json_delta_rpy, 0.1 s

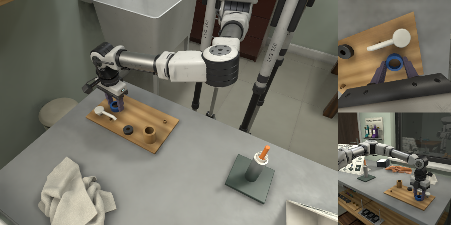R 671 -225 27, 0 0 -100, 1 -100 0, 44. Base. Camera 1050 299 678, -54 -39 -75, -59 80 1

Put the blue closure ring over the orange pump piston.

{"arm": {"position": {"x": -0.1, "y": -0.1, "z": 1.8}, "grip": 0.37}}
